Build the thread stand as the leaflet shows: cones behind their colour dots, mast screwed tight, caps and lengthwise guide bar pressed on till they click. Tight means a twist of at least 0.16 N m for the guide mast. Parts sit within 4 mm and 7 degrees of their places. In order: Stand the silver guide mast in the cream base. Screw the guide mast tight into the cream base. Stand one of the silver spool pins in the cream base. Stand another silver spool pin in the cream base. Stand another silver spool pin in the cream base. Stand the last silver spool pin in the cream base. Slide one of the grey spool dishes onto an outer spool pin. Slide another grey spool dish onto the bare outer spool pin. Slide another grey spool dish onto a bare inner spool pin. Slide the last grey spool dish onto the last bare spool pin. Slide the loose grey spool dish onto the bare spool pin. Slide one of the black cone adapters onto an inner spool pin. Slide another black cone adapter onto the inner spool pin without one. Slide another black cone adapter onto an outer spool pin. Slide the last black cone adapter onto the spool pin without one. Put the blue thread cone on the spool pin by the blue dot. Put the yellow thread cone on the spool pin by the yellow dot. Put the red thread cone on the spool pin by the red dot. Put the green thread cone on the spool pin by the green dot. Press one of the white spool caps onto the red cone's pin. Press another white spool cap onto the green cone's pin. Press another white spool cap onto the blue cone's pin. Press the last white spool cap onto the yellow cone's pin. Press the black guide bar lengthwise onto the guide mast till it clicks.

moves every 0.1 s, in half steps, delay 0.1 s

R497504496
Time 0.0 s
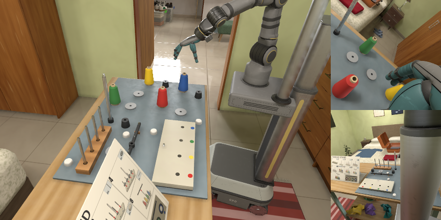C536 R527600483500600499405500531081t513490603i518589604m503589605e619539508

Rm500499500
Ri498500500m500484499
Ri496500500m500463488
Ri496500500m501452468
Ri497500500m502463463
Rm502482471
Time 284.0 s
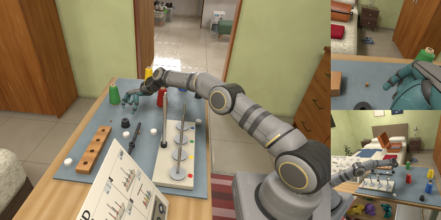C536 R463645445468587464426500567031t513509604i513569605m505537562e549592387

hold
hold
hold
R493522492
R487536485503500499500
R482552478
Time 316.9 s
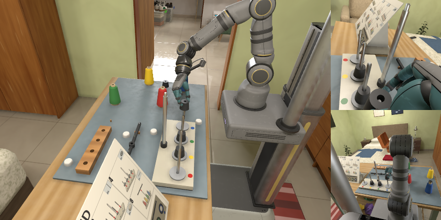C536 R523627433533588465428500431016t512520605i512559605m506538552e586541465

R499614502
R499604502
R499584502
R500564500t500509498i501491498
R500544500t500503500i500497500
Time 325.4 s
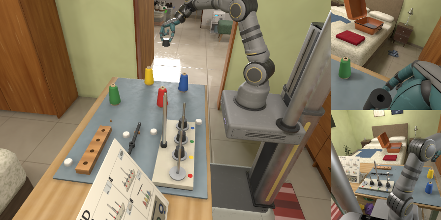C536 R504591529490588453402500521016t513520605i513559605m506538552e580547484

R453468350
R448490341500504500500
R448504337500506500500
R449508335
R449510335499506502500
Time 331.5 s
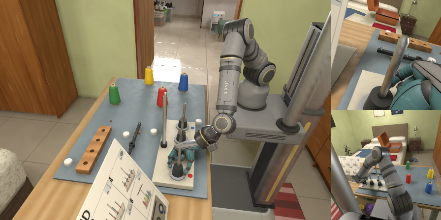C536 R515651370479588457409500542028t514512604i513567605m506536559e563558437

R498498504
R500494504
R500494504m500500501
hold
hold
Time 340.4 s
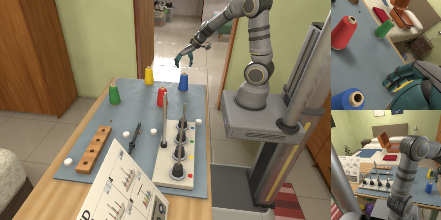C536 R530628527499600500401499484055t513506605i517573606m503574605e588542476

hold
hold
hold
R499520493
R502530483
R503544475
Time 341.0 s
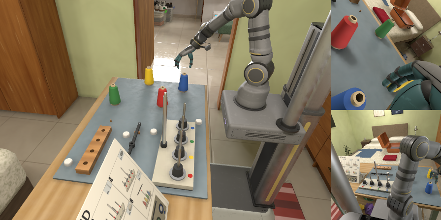C536 R530629526499600500401499484055t513506605i517573606m503574605e588542476

R505556471
R502564477499498497500
R502566483t500501500i500498500m500497500e486508520
R500560491t500503500i500496500m500495500
R499550497m500495500
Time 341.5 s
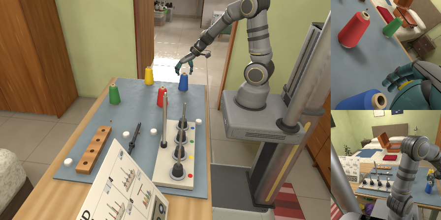C536 R531638522500600500401500484054t513506605i517573606m503573605e586542477

R498536499t500503500i500496500m500495500
R500524500t500503500i500496500m500495500
Rt500503500i500496500m500495500
Rt500504500i500495500m500495500
Ri500495500m500495500
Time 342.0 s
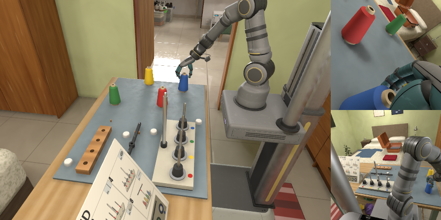C536 R531642521500600500401500484043t513510605i517567606m504565605e585543480

Rt500504500i500494500m500495500
Rt499505500i500494500m500499500
Rt500504499i500498499m500499499
Rt500510499i500495499m500497499
Rt501515497i500492498m500495498
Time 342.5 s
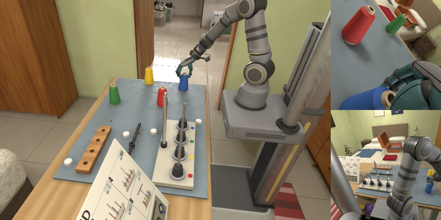C536 R531642521500600500401500484037t513512605i518563605m503562605e585543480

Rt501511498i500493499m500496499
Rt501512498i500492499m500494499
hold
hold
R498496495500498500500
R497480488500492500500
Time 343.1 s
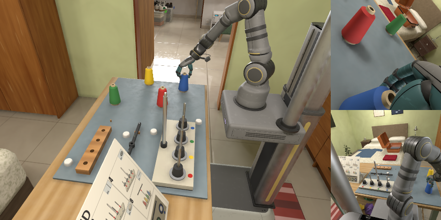C536 R531642521500600500401500484035t513514604i518562606m503561605e585543480

R492466465500480500500
R488458438500468500500
R481452406500456500500t501513498i499491498
R477448382500446500500t501514498i499490498
R474446365500440500500t501516497m501494498
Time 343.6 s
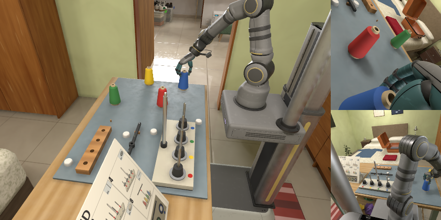C536 R529634513500600500405500470035t513514604i518562606m503561605e590541474

R473446355500436500500t501517497i500489498m501493498
R473448351498434499500
R473448349498434499500
R473448349498434499500
R472448348498434499500
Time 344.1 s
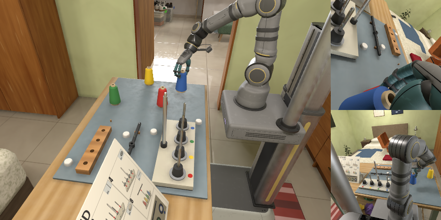C536 R524621486500600500426500433035t513514605i518561606m504561605e597539466

R472448348500434500500
R472448348500434500500
R473450354498436499500
R474452361498438499500
R476460375498446499500
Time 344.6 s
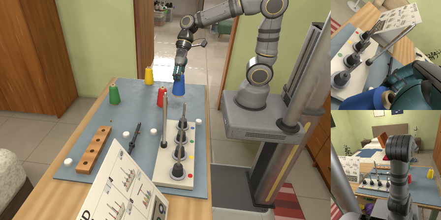C536 R518609456500600501462501408035t513514605i518561606m504561605e597538463

R480468395497454501500
R486478420497464501500
R490486444497474501500
R492496465
R494502484500492500500
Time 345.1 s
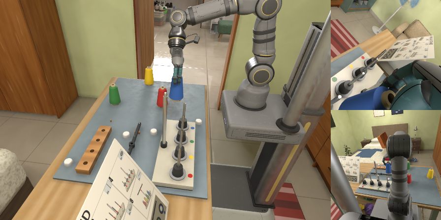C536 R515601436500600500492500400035t513514605i518561606m504561605e590539462

R498508495
hold
hold
R513514500
R528516498t502517496i499490497m500494498
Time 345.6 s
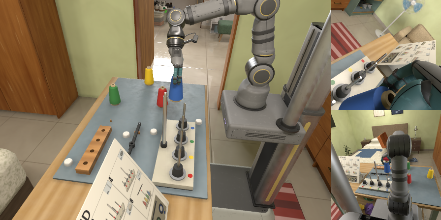C536 R514600433500600500495500400035t513514605i518561606m504561605e589540462

R544518497
R550518498
R546524498
R534528499500500500500
R518534500
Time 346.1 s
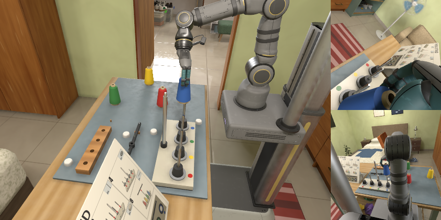C536 R522601433500600500495500400035t514514604i518561605m504561605e596539461

R509536500
R502544501
R502552501
R499568502
R499584502
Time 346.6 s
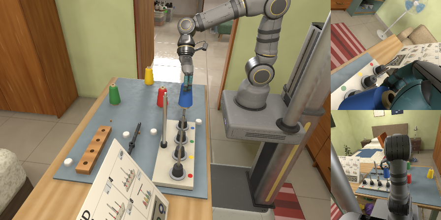C536 R524607432500600500495500400035t514514604i518561605m504561605e597538461

R499602502
R499614502
R499610502
R499600502
R501582503
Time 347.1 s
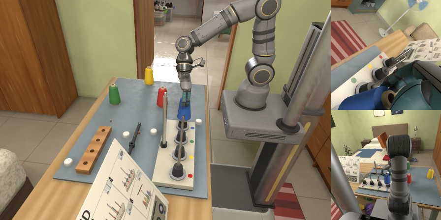C536 R524625432500600500495500400035t514514604i518561605m504561605e590540462

R501564503t501513499i499492499m500495499
R501544503t500504500i500497500m500498500
R499530502t500499500i500501500m500501500
Ri500501500m500501500
Rt500499500i500502500m500502500
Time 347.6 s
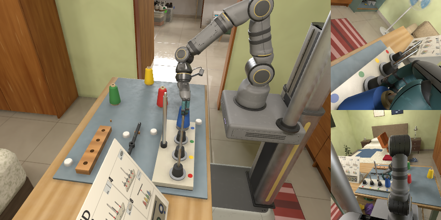C536 R524634433500600500495500400038t514512605i518562605m503562605e584541463

Rt500498500i500502500m500503500
Rt500495500i500507500m500508500
Rt499494500i500508500
Rt499497500i500506500
Rt499500500i500502500
R499504502
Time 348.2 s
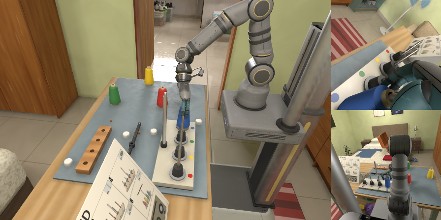C536 R524634433500600500495500400051t514507604i518570605m503570605e584541463

R499488502
R498464504500502500500t499498500i500503500m500503500
R497440510500506500500
R487432531500514500500m500503500
R471446573500530500500
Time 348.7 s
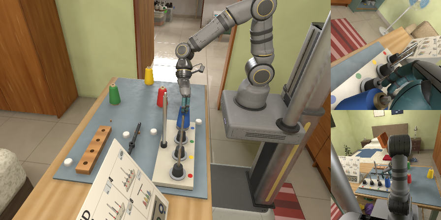C536 R524629433500600500494500400053t513507604i518573606m503572605e587540462

R456468614500544500500t500499500
R443490644498554499500
R439504657500558500500
R437510661500560500500
R438512663500562500500
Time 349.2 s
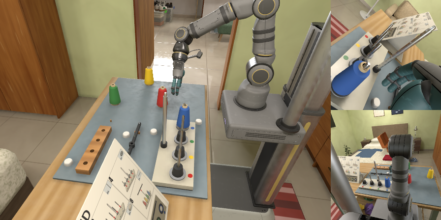C536 R516620453500600500467500406056t512505605i518573605m503573605e590540465

R438514663500562500500
R438514663502562501500
R438516663502562501500
R438516663502562501500
R436516663502562501500
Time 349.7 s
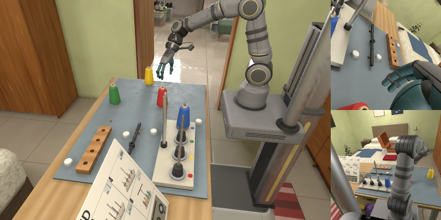C536 R503620485500600500432500427056t513505605i518573605m503573605e581543472

R436514663502560501500
R436514663501560503500
R437516661501560503500
R439520657501560503500
R442524647502558501500
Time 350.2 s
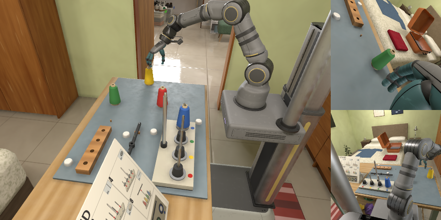C536 R491621517500600500408500461056t513505605i518573605m503573605e570551482

R449532627502550501500
R457538602502542501500
R470544570501532503500
R480544541501522503500
R488534521
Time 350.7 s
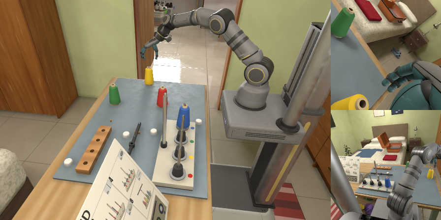C536 R482625541500600500400500493056t513505605i518573605m503573605e561563491

hold
R498516504
R500514500500502500500
R500512500
hold
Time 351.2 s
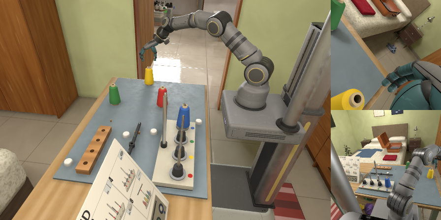C536 R481628544500600500400500498056t513505605i518573605m503573605e560565492

hold
R500522491
R500532482
R500548473
R501558471
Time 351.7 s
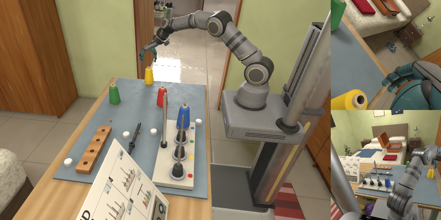C536 R481629542500600500400500499056t513505605i518573605m503573605e560565492

R501568476
R502570483t500503500i500498500m500497500
R500562491t500505500i500496500m500495500
R500552496i500496500m500495500
Rt500505500i500495500m500495500
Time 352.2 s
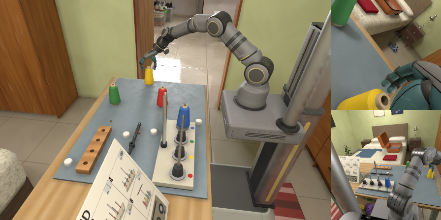C536 R481639538500600500400500499050t513508605i518571605m503570605e559565491

R500524500t500504500i500495500m500495500
R500516500t500504500i500495500m500495500
Rt500504500i500495500m500495500
Rt500504500i500495500m500495500
Rt500504500i500494500m500495500
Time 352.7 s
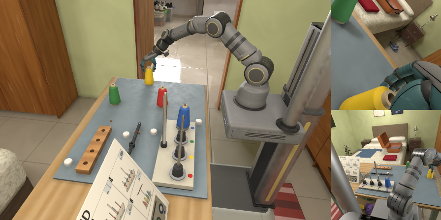C536 R481642538500600500400500499038t513513605i518564606m503564606e559566492

Ri500498499m500499499
Rt501510499i499495499m500498499
Rt501517497i499491498m500496498
hold
Rt501517496i500488498m500493498
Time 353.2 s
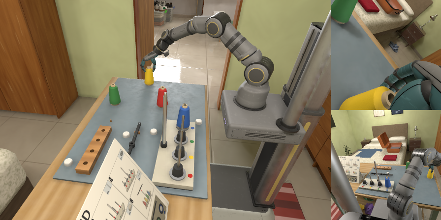C536 R481642538500600500400500499035t513515605i518563605m503563605e559566492

hold
R500508500t500511498i500491499m500494499
R500494500
R500474500500502500500
R500444500500504500500m501495499
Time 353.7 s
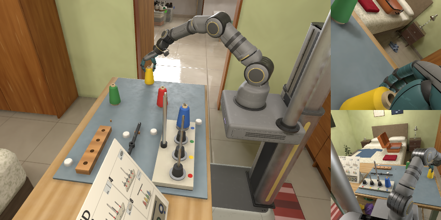C536 R481641538500600500400500499035t513515604i518562606m503562605e559566492

R500418500500506500500
R500390500501508498500t501514497i499491498
R502370496501510498500t501516497i499490498m500494499
R506358483500512500500t501518496i499489497m500494498e523458458
R513358464500512500500
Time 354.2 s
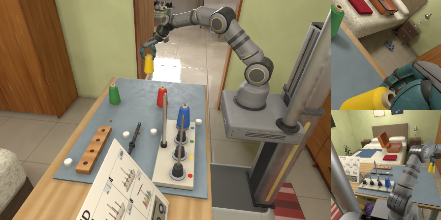C536 R481620538500600500400500503035t513515604i518562606m503562606e562560488

R522376428500512500500
R530402397500512500500i499490498
R539440370500512500500
R544470355500512500500
R547494345498512499500
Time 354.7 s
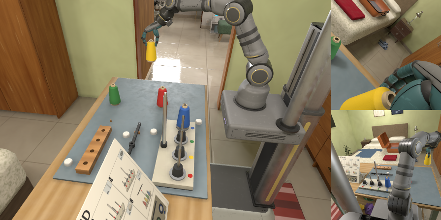C536 R485597521499600501401499512034t513515604i518562605m503562605e572548474

R548506341498512499500
R550512338498510499500
R550512338501510498500
R548512339501510498500
R548510339500512500500
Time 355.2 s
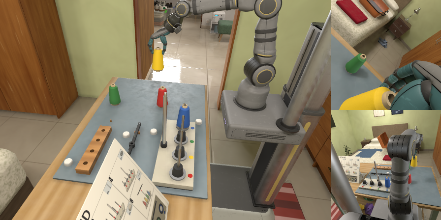C536 R495596490500600500402500520034t513515604i518562605m503562605e593539464

R547510340500512500500
R547510340500512500500
R547510340498512499500
R547510340498512499500
R548510341498512499500
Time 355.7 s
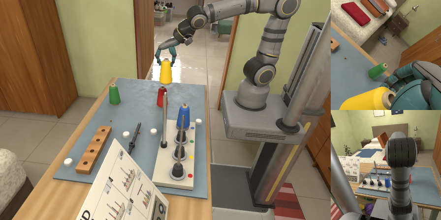C536 R504596458500600501404500527034t513515604i518562605m503562605e607539464

R548512341500514500500
R548512341500512500500
R546512342500512500500
R547512345498512499500
R544514350498512499500
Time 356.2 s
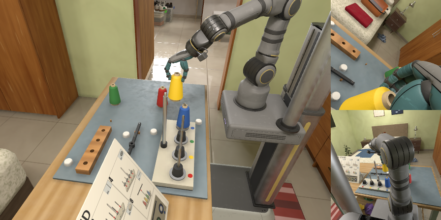C536 R514596426500600501406500535034t513515604i518562605m503562605e606539461

R541516366497510501500
R534520385497508501500
R526526415498506499500
R518530440498504499500
R509526467
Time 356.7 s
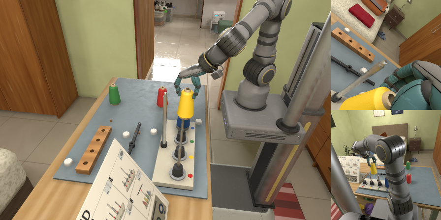C536 R521598402500600501409500541034t513515604i518562605m503562605e596539455

R505520485500502500500
hold
hold
hold
hold
hold
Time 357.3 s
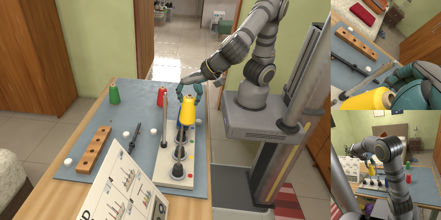C536 R522601399500600500409500542034t513515604i518562605m503562605e593540452

hold
R498498504
R498494504
R500492504
hold
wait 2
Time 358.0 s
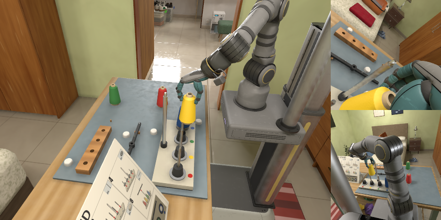C536 R522599399500600500409500542034t513515604i518562605m503562605e593540453

hold
R491504491
R485506477
R477508464
R474520458
R475524464
